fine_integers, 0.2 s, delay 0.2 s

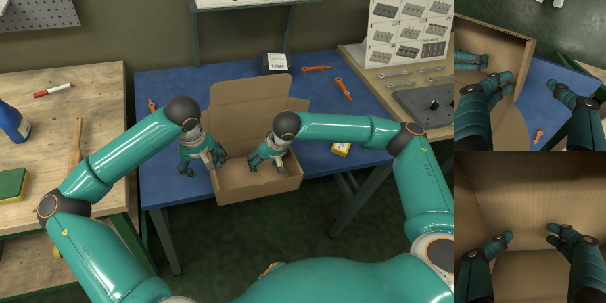R 520 -80 871, 22 4 -97, -4 100 4, 55, tips 0 -37 146, 12 35 147, -12 35 146. L 474 120 976, 10 -17 -98, -23 95 -19, 55, tips 0 36 145, 12 -36 147, -12 -36 146. Base. Camera 23 181 1608, 60 -17 -78, -23 -97 3
51970,-7983,87138,-467,29158,600,5494,0,-3697,14565,1151,3499,14658,-1152,3515,14630,47351,11967,97630,-3757,30283,-2859,5531,0,3625,14527,1152,-3632,14657,-1152,-3599,14645,0,0,0

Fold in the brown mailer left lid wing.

51973,-8178,85787,-341,29259,580,5590,0,-3423,14564,1152,4200,14856,-1151,3548,14634,47506,15240,99942,-9901,30756,-7616,5519,0,3660,14506,1151,-3596,14653,-1152,-3563,14641,18,-2,0
